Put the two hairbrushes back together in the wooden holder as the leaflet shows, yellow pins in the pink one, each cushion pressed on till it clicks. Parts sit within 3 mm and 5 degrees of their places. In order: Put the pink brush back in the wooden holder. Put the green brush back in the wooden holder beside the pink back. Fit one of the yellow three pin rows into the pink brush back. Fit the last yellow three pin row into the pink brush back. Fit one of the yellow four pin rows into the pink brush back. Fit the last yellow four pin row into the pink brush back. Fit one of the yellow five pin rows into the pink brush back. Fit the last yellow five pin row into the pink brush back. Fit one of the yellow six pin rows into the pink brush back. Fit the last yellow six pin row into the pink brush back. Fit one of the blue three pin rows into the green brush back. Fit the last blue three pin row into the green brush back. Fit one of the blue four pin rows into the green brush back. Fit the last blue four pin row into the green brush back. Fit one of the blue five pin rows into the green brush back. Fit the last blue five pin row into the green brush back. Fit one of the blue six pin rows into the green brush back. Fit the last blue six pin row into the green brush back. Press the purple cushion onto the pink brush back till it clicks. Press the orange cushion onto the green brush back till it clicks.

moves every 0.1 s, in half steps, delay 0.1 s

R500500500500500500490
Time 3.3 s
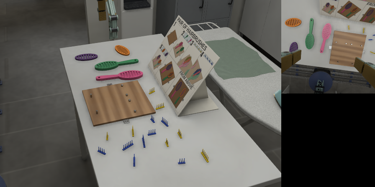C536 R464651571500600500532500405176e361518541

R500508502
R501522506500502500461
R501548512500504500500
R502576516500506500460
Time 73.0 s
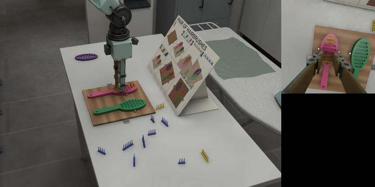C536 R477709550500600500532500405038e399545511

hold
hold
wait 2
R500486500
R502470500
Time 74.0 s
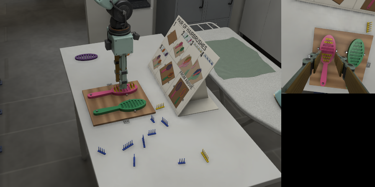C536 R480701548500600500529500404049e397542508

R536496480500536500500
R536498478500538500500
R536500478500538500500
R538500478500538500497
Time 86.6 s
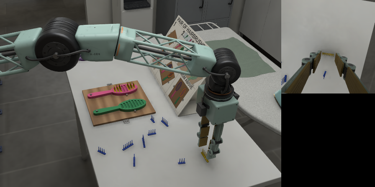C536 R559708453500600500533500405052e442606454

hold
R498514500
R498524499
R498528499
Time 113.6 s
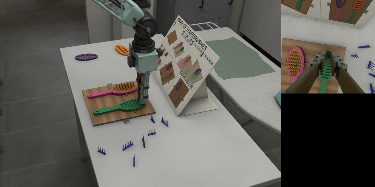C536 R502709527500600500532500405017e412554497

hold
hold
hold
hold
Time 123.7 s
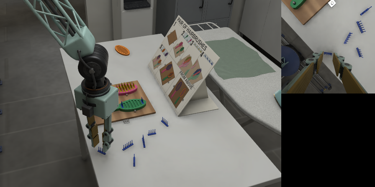C536 R464708457500600500587500450036e395527456

hold
R500512502500502500500
R501522504
R501528504500502500500
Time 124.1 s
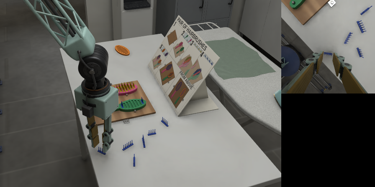C536 R464710458500600500586500449036e397529457

R500522502
R500516500
R500512500
hold
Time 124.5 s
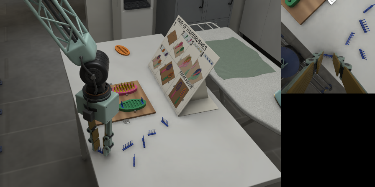C536 R464714458500600500586500449036e399531457

hold
R500500500500500500463
hold
hold
hold
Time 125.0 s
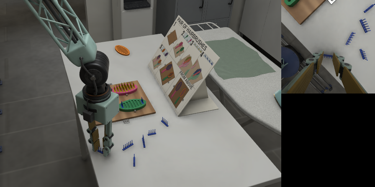C536 R464714458500600500586500449026e399531457

hold
hold
hold
hold
R500486500
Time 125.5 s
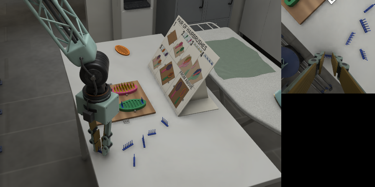C536 R464714458500600500586500449025e399531457

R500468500
R502442508
R508428523500502500500
R518440553499514502500
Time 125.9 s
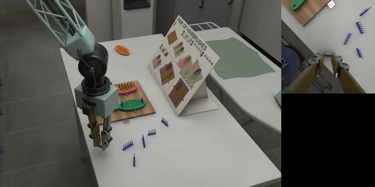C536 R465703460500600500586500448025e393525458

R528468584499528502500
R534494603499534502500
R533500605500536500500
R533500605503536497500
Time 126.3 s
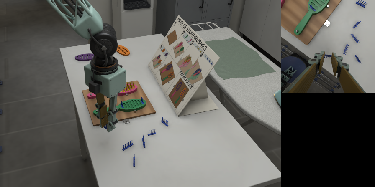C536 R471699479499600498571499430025e394527470

R533500605503536497500
R533502605503536497500
R533502605504536499500
R532502601504534499500
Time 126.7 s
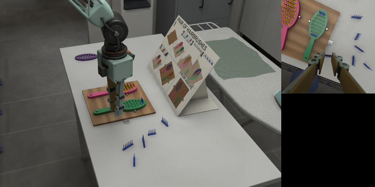C536 R478699502499600498550499413025e397532483

R530504595504532499500
R526512578503524497500
R519522559503516497500
R513524534
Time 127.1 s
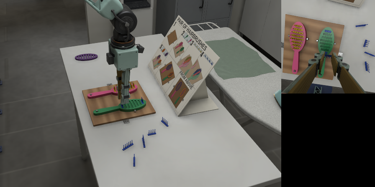C536 R483701519499600498533499406025e400538492

R506520515
R501510504
hold
hold
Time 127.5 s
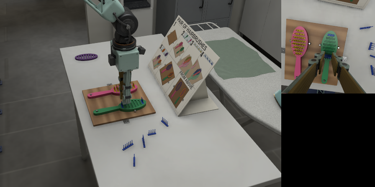C536 R484704521500600500532500405025e401540493

hold
R500510500
R500518500
R500520500
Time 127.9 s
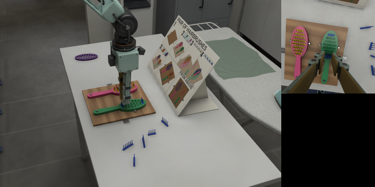C536 R484706521500600500532500405025e402541493

R500514500
R500510500
R500510500
R500510500
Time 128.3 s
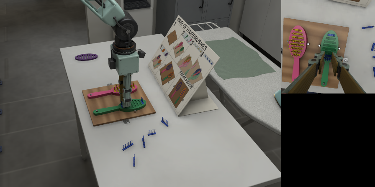C536 R484708521500600500532500405025e403542494

R500510500
hold
hold
hold
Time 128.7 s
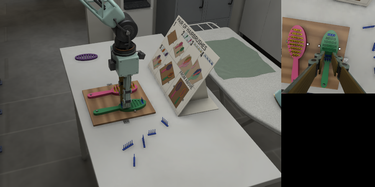C536 R484709521500600500532500405025e403543494

R500502500500500500516
hold
hold
hold
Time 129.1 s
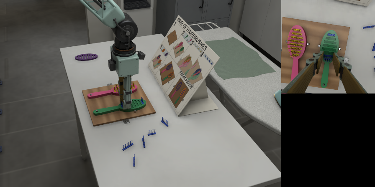C536 R484710521500600500532500405041e404543494

hold
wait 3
R500486500
R501472498
R506458490
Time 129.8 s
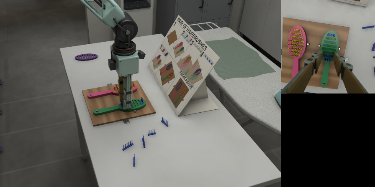C536 R484707521500600500532500405041e402541493

R512458482500496500500
R517466477500484500500
R518480475500472500500
R520494472499464502500
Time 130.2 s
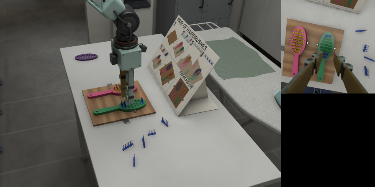C536 R487699516500600500543500410041e401538490

R519498470499462502500
R522498472500464500500
R520500472500464498500
R521500470500464498500
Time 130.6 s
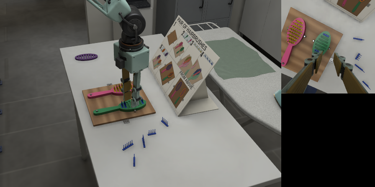C536 R491699510499600500566501425041e403540486

R521500470500464500500
R521498470500464500500
R522500472500464498497
R519502470500464498500
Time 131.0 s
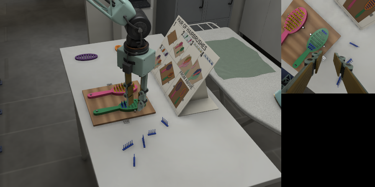C536 R496699504499600500584501445041e406542483

R520502472500464500500
R522500472498464500500
R521500470498464499500
R521500470500464498500
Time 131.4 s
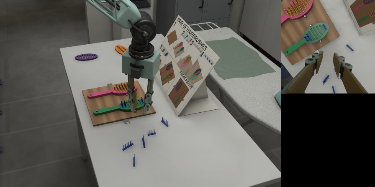C536 R500699498499600500595501470038e408544479

R521500470500464498500
R522500472500462500500
R520500472500462500500
R521502470500464498500
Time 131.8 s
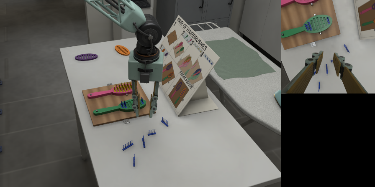C536 R505699492499600500600501498038e411546476

R520506472500464498500
R520510472500464498500
R520514474500466498500
R518524475500478500500
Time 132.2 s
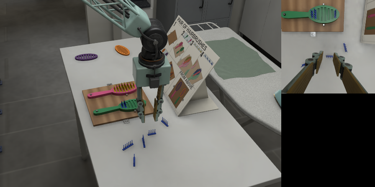C536 R509701486500600500597500525038e413549472

R515534478
R509536487
R503524495500500498500
R500510500
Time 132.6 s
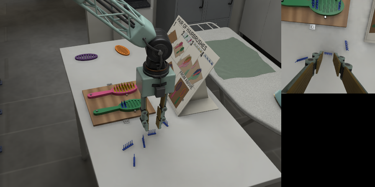C536 R511707483499600500596501528038e417554471

hold
hold
R500500500
R500502500
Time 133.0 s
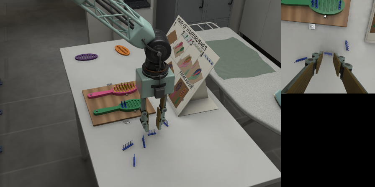C536 R511708483500600500596500528038e417553471

R498512500
R498520500
R500526502
R500524500
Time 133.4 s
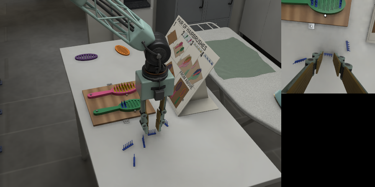C536 R511711483499600500596501528038e418555471

R500516500
R500510500
hold
R500502500
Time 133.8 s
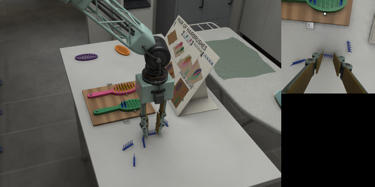C536 R511714483500600500596500528038e419557471

hold
R500500500500502500461
hold
hold
hold
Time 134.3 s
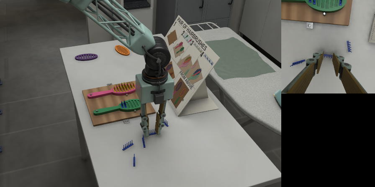C536 R511714483500600500596500527026e419557471

hold
hold
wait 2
R500486500
R500470500
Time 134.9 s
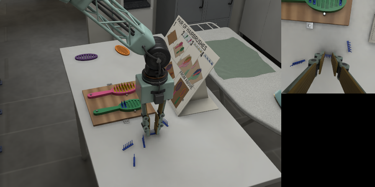C536 R511713483500600500596500527025e419556471

R499448502
R498438509
R494448518498506500500
R492466525498516500500
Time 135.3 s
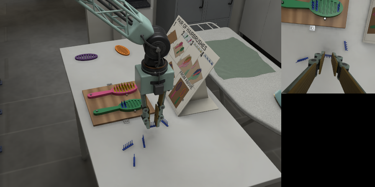C536 R510702484500600500597500526025e414550472

R493484531500526502500
R493490531500534502500
R491496531500538502500
R490498534500536500500
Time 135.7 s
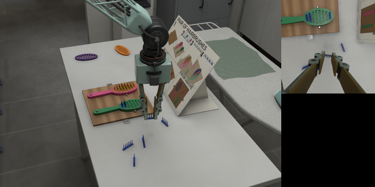C536 R509699491500600499600500503025e413548476

R490500534500536500500
R492500533502536500500
R492500533502536500500
R490498534502536501500
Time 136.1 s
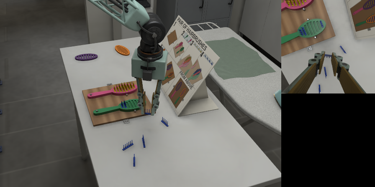C536 R507699498500600500597500476025e411548479

R490500534500536500500
R491500531500536500500
R492500533500538500500
R492500533502538501500
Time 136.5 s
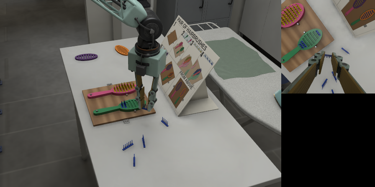C536 R505699505500600500586500450025e410547484

R492500533500536502500
R491500531500536500500
R490500534500536500500
R490500534502536500500
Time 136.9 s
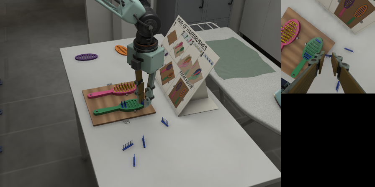C536 R503699512500600500569500428025e409547487

R490500534502536500500
R492500533500536500500
R492504533500538500500
R492506533500536502500
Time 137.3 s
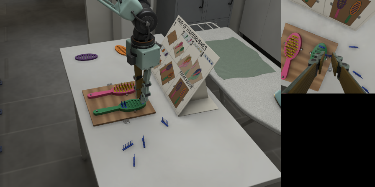C536 R501699519500600500547500412025e408547492

R490510534502528500500
R491516531502520500500
R493520522
R497518513500504500500
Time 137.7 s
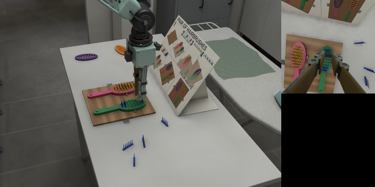C536 R499703525500600500533500405025e408549495

R499512504
hold
hold
hold
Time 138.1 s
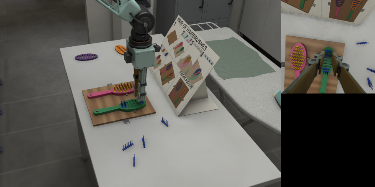C536 R499704526500600500532500405025e409550496

hold
R500508500
R500516500
R500520500
R500516500
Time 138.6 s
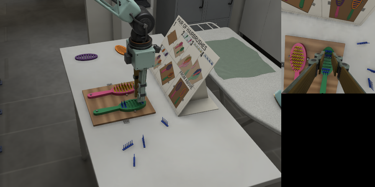C536 R499706526500600500532500405025e410551496

R500510500
R500508500
R500508500
R500508500
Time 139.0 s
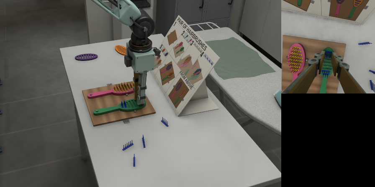C536 R499709526500600500532500405025e410552496

hold
hold
R500502500
hold
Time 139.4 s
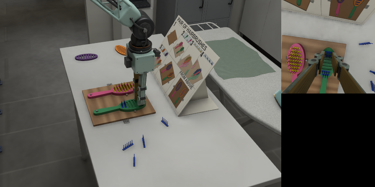C536 R499709526500600500532500405025e411552496

R500502500500500500516
hold
hold
hold
hold
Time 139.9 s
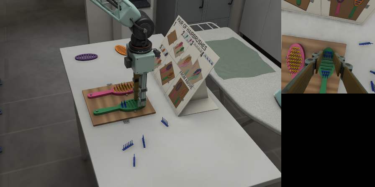C536 R499710526500600500532500405041e411552496

hold
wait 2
R500488500
R500472500
R508452492
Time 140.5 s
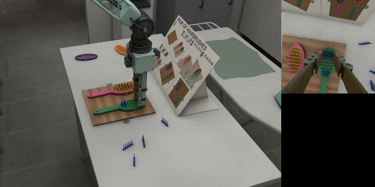C536 R499707526500600500532500405041e410551496

R519444479500496500500
R541458457500488502500
R560480437500480502503
R572500426500476502500
